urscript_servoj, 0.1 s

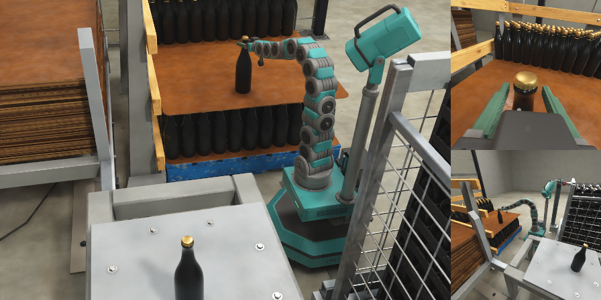R joints 76 3 2 28 6 -5 -10, 203 -682 729, 21 -94 -26, -98 -22 0, 56. Torso joints 105. Camera 804 1514 1762, -18 -78 -60, -98 21 2
servoj([1.3264, 0.0492, 0.0328, 0.4829, 0.1105, -0.0839, -0.1663])
rq_move(78)
set_torso([0.105])

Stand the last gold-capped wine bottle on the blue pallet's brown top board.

servoj([1.3241, 0.0265, 0.0244, 0.5030, 0.1219, -0.0863, -0.1586])
rq_move(1)
